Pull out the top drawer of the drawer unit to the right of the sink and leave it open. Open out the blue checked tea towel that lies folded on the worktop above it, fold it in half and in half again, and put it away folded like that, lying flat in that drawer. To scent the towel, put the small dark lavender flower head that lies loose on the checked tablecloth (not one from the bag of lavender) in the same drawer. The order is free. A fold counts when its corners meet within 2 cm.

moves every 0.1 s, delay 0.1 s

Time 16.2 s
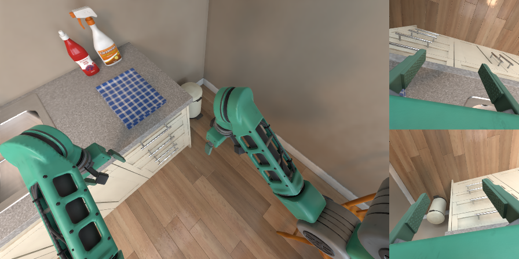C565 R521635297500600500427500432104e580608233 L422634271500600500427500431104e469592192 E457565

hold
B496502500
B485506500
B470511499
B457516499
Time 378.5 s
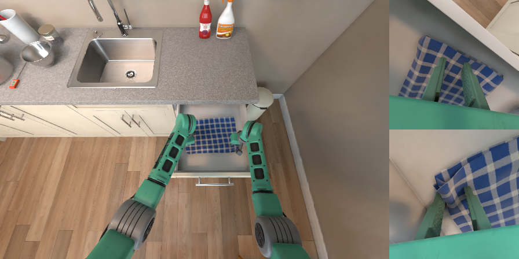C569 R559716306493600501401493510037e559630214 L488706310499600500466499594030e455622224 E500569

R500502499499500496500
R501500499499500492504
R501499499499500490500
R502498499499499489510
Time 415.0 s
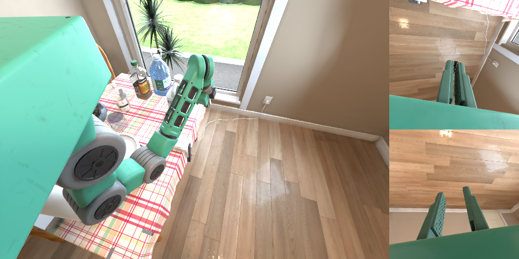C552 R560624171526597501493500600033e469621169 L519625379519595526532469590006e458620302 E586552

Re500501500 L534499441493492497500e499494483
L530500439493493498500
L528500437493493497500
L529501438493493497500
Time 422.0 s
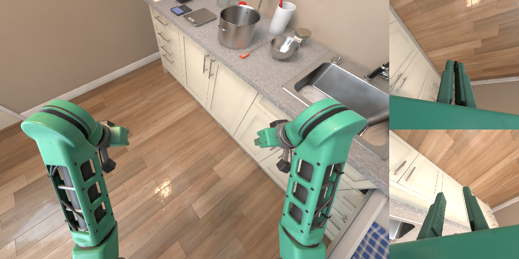C563 R557622297498597526400500490033e561618206 L437622296498597526400500490006e443618205 E494563

B477428413
B478427413
B478429415
B479430416
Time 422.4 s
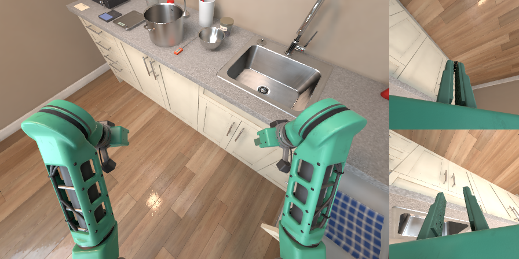C563 R557622297498597526400500490033e561618206 L437622296498597526400500490006e443618205 E494563

B479432419
B480433420
B481436424
B482439426
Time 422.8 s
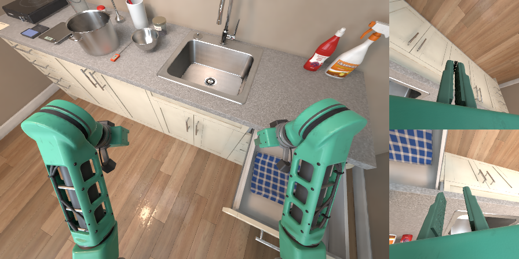C563 R557622297498597526400500490033e561618206 L437622296498597526400500490006e443618205 E494563

B482441429
B483444434
B485447437
B487452442
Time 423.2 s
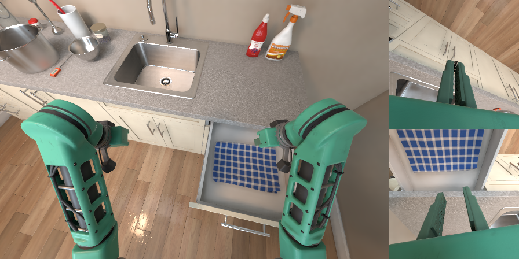C563 R557622297498597526400500490033e561618206 L437622296498597526400500490006e443618205 E494563

B488455446
B488458451
B490462456
B491467461
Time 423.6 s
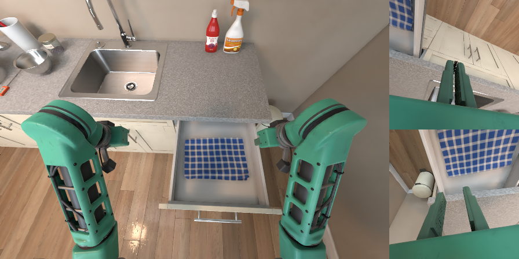C563 R557622297498597526400500490033e561618206 L437622296498597526400500490006e443618205 E494563

B493472466
B494477472
L499500500 B496481478
B497486484
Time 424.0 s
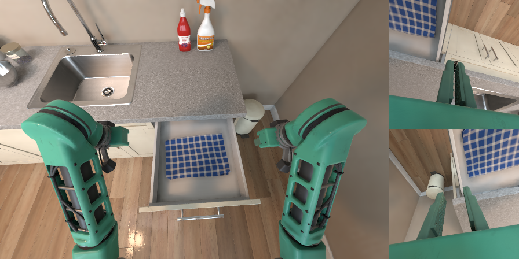C563 R557622297498597526400500490033e561618206 L437622296498597526400500490006e443618205 E494563

B498491490
hold
hold
hold
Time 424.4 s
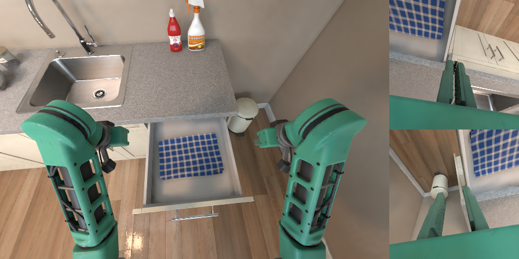C563 R557622297498597526400500490033e561618206 L437622296498597526400500490006e443618205 E494563

hold
hold
R509500500 L520510498498511501500e504501495
R517500501 L540521496496521502500
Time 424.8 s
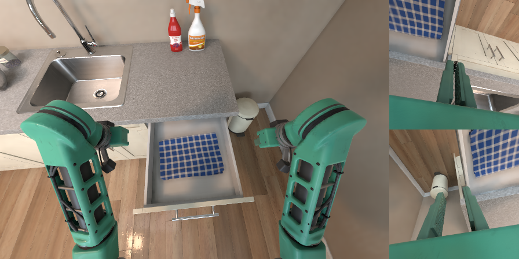C563 R558622297498597526400500491033e562618206 L439623296498597525400500495006e443619205 E494563

R523500501 L552527494495527502500
R522500501 L552527495496528502500
R521500501 L550526495496528501500
R521500501 L550526495496527501500
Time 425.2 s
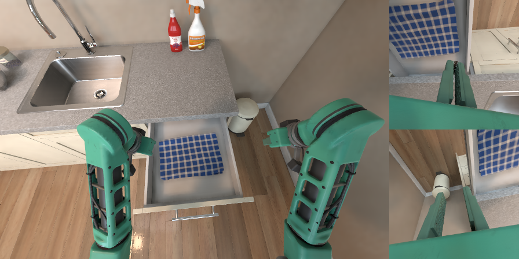C563 R567622297498597526400500491033e563618206 L459634294504598518406497533006e447622202 E494563

R522500501 L550526495495527502500
R522500501 L549527494495527502500
R522500501 L548527494496527501500
R521500501 L548528494496527501500
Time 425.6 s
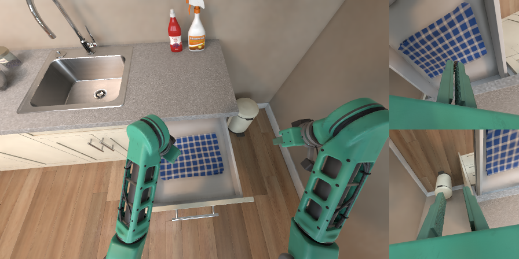C563 R576622298498597526400500491033e565618207 L479645292507599510425498566006e452623203 E494563

R521500501 L549532494496525502500
R522499501 L551535495497523502500
R522500501 L552538494499521502500
R521500501 L552540494499520502500
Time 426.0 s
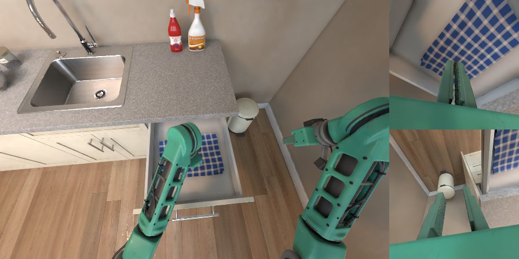C563 R584622298498597526400500490033e567617208 L500659289505600503451500587006e458625206 E494563

R521501501 L551542494499519503500
R522499501 L551543495499519503500
R522500501 L551543495500519502500
R520500500 L547540495500518502500
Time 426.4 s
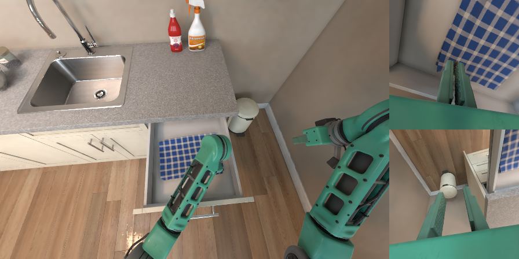C563 R593622299498597526400500490033e569617210 L521677287501600500477500597006e467624210 E494563

R513500500 L530526497500512501500
L512510499
hold
L498500500
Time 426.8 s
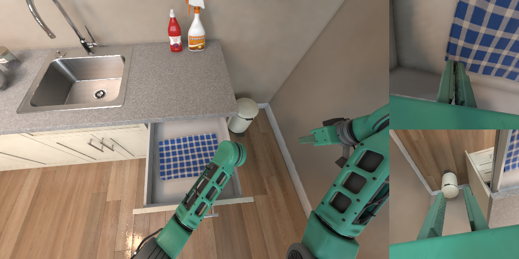C563 R596622299498597526400500490033e570616211 L529683286500600500488500599006e471623211 E494563

hold
L504500501
L510503501
L515507501
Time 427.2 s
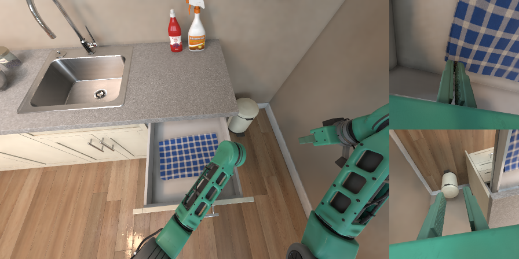C563 R596622299498597526400500491033e570616211 L530684286500600500487500599006e472623212 E494563

L514510501
L509512501
R500500500 L504513500500499499500
L501513501
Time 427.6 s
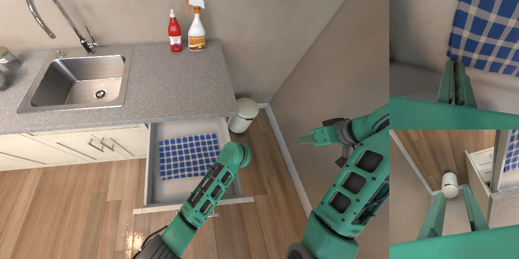C563 R596622299498597526400500491033e570616211 L534688287500600500487500599006e474622214 E494563

L500512500
L500510500
L500508500
L500506500
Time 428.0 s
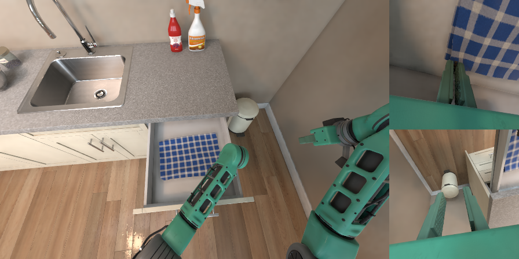C563 R596622299498597526400500491033e570616211 L534693287501600500486500599006e474622214 E494563

L500504500
hold
L500501500
hold
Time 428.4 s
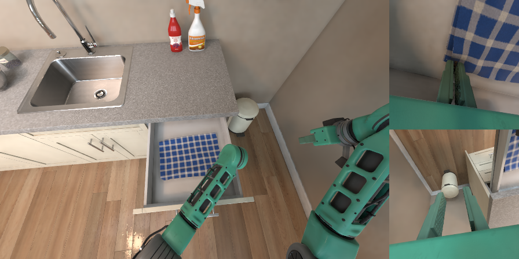C563 R596622299498597526400500491033e570616211 L534694287501600500486500599006e474622214 E494563

hold
L500500500500500500510
hold
hold
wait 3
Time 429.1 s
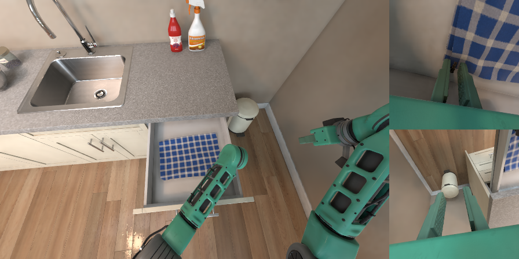C563 R596622299498597526400500491033e570616211 L534694287501600500486500599016e474622214 E494563

hold
L500500500
hold
L500499500
L500498500
L500498500
L500497500
L500496500
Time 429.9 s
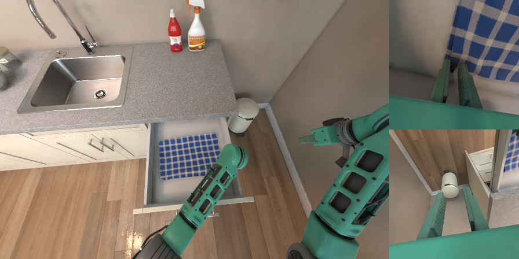C563 R596622299498597526400500491033e570616211 L534693287501600500486500599016e474622214 E494563

L500494500
L500493500
L500491500
L500490500
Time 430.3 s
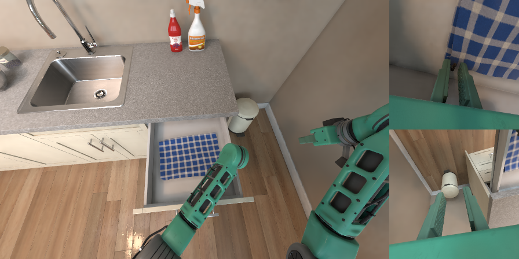C563 R596622299498597526400500491033e570616211 L534690287501600500486500599016e474622214 E494563

L500488500
L500486500
L503485501
L509487501
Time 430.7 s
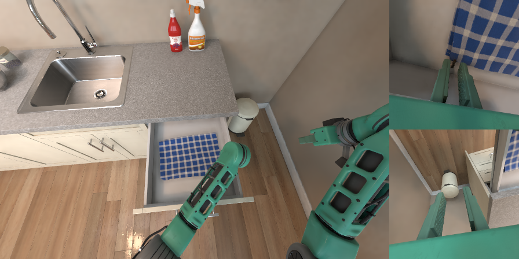C563 R596622299498597526400500491033e570616211 L534685287501600500486500599016e474621214 E494563

L511490501
L507495501
hold
hold
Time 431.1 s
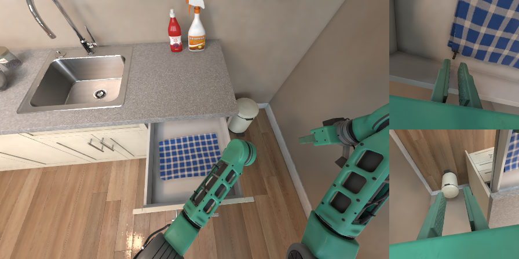C563 R596622299498597526400500491033e570616211 L538682287501600500486500599016e476620215 E494563

hold
L501499504500484500500
L500499508501468500500
L499499511501459500500
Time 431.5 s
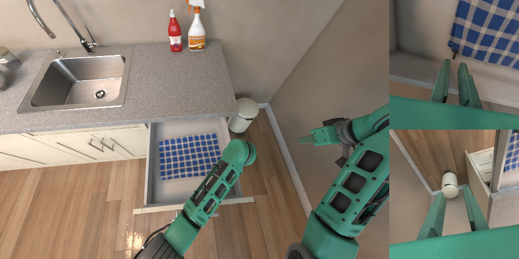C563 R596622299498597526400500491033e570616211 L538682288501600500473500596016e476619216 E494563

L499500510501458499500
L499499510501458499500
L499499510501458499500
L499498511501459499500
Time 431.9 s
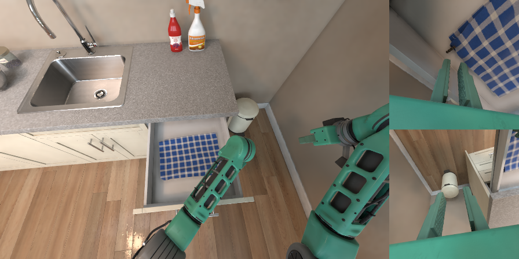C563 R596622299498597526400500491033e570616211 L537682292501600502424499565016e477618218 E494563

L499500510501461499500
L500499507501475500500
L500500502500489500500
hold
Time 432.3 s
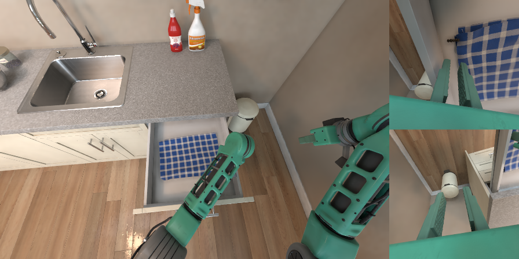C563 R596622299498597526400500491033e570616211 L537681296500600503403499526016e478617220 E494563

hold
hold
hold
R484508498498499500483e493499492 L493476500501504500514e500501500
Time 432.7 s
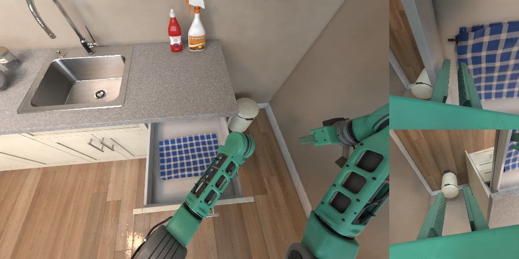C563 R596622299498597526400500491033e570616211 L537681295500600503403500525016e478617219 E494563

R467517495496498500500e494500492 L485453499502508499500e490503493
R457523493495498500500 L476441500503510499500
R457523494495498499500 L469447499502509500500
R458523494495497499500 L462451501502504499500
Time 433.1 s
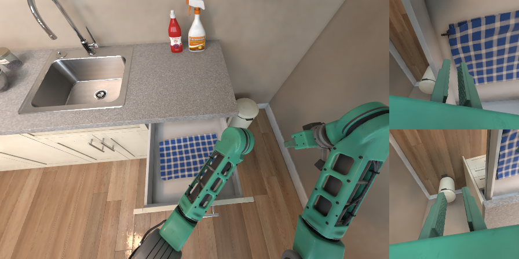C563 R582631297498598520401500488022e566620206 L529662295502600507407500536018e473620217 E494563

R459523494495497500500 L454458502503499499500
R460524494496498500500 L446466502503496500500
R461525494496498500500 L444470502503495500500
R462525494496498500500 L443472502503495499500
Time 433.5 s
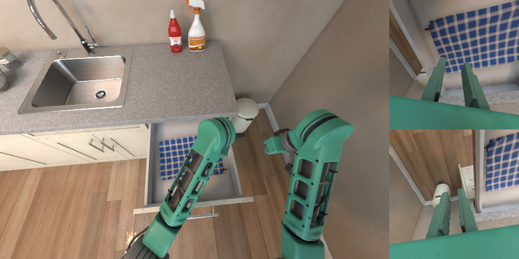C563 R565641294498599513401500485016e563624203 L509647296504599511406500533030e464622213 E494563

R461525494496498500500 L441473503503496499500
R461526494497499499500 L441474502502496500500
R462527495497499499500 L440475502502495500500
R464529495496498500500 L440478501503492500500
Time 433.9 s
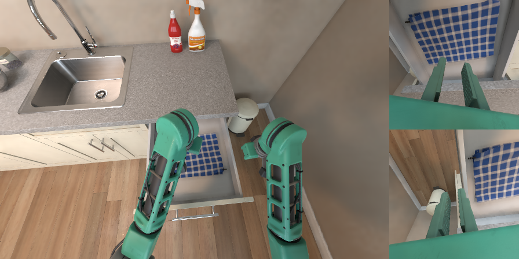C563 R550651292499600508402501483016e560628201 L485636297505599516404500527030e455621209 E494563

R466531495496498500500 L438480501503490500500
R469534495496498500500 L438483500503488500500
R474537495496498500500 L437484500503487500500
R481541496495498499500 L437487499503487501500
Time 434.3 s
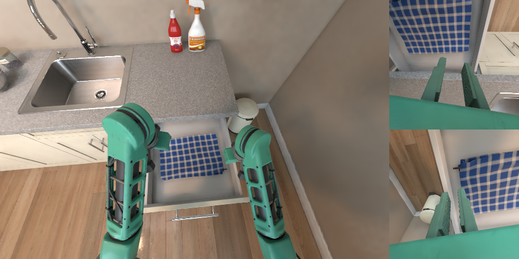C563 R537665290500600502402500480016e559632201 L460629297503598521401500512030e448620206 E494563

R486544496496498499500 L437487499503487501500
R490545497496498499500 L437487499503487500500
R493543497496498500500 L441487498503488500500
R496527498 L462492499502492501500
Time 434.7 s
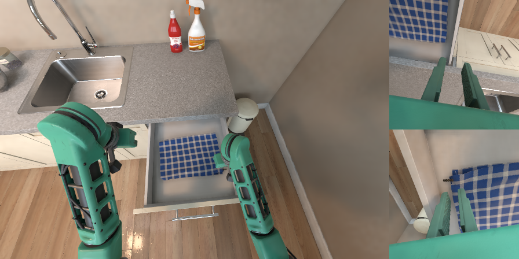C563 R532683288501600495403500477016e558634202 L435624296499597525400500494030e442619205 E494563

L485497500
R501500500 L499500500
hold
L500500500500500500500
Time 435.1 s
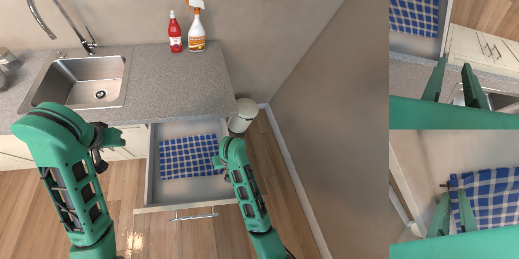C563 R532686288501600495403500477016e558635201 L431623296497597526400499491030e441619205 E494563

R501500496
R503501488
R504504481499500500500
R503506477
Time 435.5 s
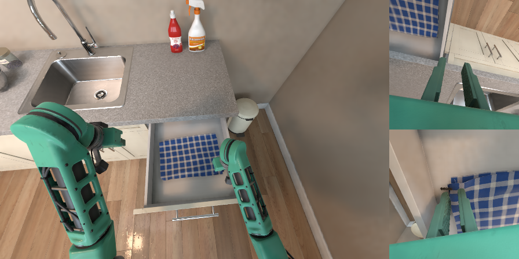C563 R533686284501600495403500477016e560635197 L431623296497597526400500491030e441619205 E494563

R502509482
R501514490
R501517497
R500515501
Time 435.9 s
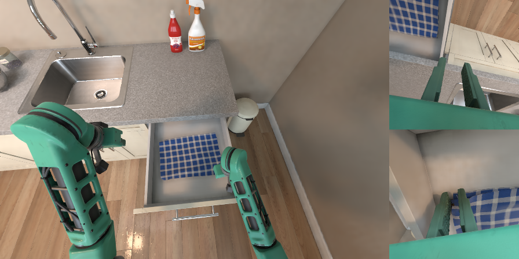C563 R534692279501600494403500477016e561636193 L431623296497597526400500491030e441619205 E494563

R500511502
R500508502
R500505502
hold
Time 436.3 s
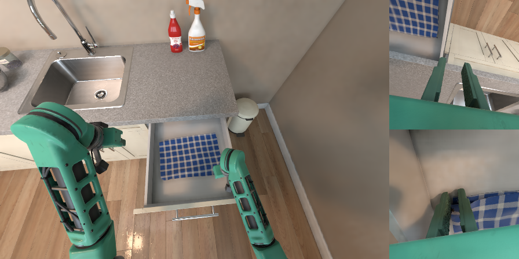C563 R534695280501600494403500477016e561636193 L431623296497597526400500491030e441619205 E494563

R500501501
hold
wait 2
R502500500
R504500501
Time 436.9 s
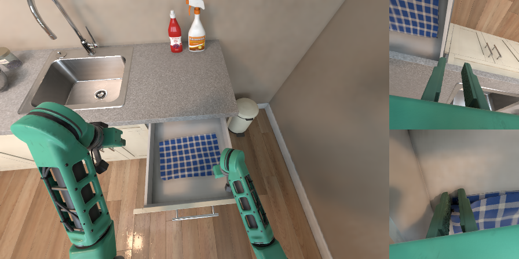C563 R534695280501600494403500477016e561636193 L431623296497597526400500491030e441619205 E494563

R505500501
R505500501
R504500501
R504500501
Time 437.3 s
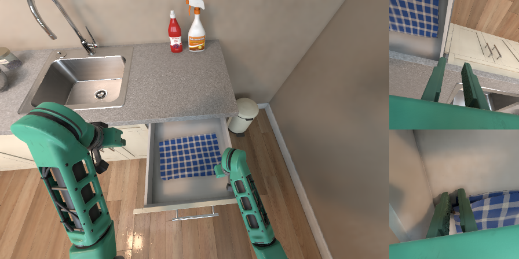C563 R536695280501600494403500477016e561636193 L431623296497597526400500491030e441619205 E494563

hold
hold
R499499499
R498499498
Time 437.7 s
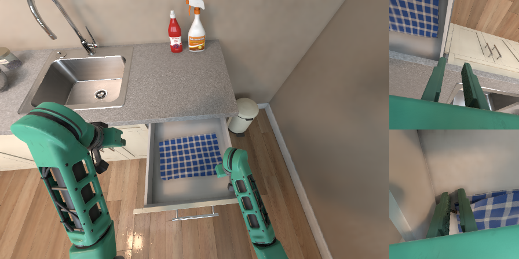C563 R536695281501600494403500477016e561636193 L431623296497597526400500491030e441619205 E494563

R497496497
R497492496
R497483497
R497478500
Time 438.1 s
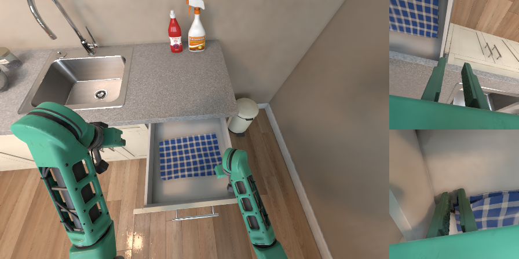C563 R535693279501600494403500477016e561636192 L431623296497597526400500491030e441619205 E494563

R495480510
R494487519
R493493523
R493497520
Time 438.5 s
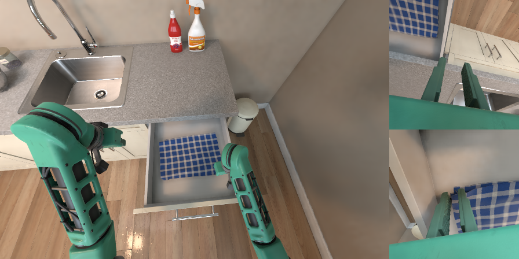C563 R533686284501600495403500477016e559635199 L431623296497597526400500491030e441619205 E494563

R495500512
hold
hold
hold
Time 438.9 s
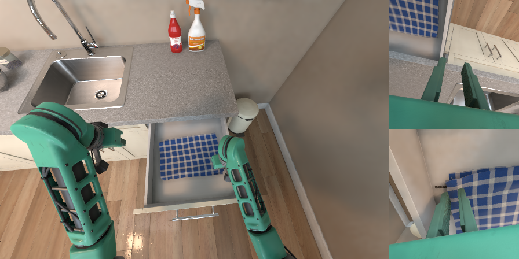C563 R532686288501600494403500477016e558635202 L431623296497597526400500491030e441619205 E494563

hold
R501500500501485500500
R501500499501469501500
R501500499501460501500
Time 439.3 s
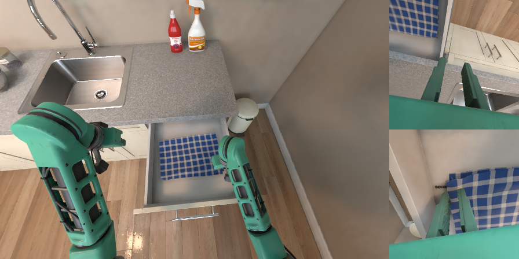C563 R532686288502600495407500464016e558635201 L431623296497597526400500491030e441619205 E494563

R502500500501459501500
R502500500501459501500
R501500499500460501500
R501500499501460501500
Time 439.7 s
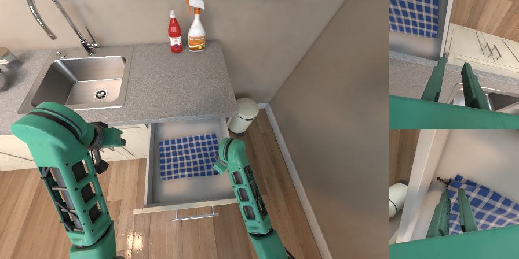C563 R533686288502600497441499419016e559634200 L431623296497597526400500491030e441619205 E494563

R501500499501460501500
R501500499501459502500
R501500500501462501500
R500500500500476501500
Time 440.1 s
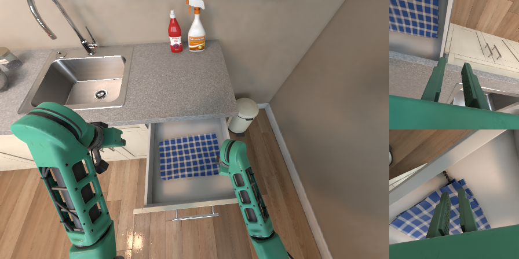C563 R533686288500600500494500400016e559634198 L431623296497597526400500491030e441619205 E494563

R499500499500490500500
hold
R500500500
hold
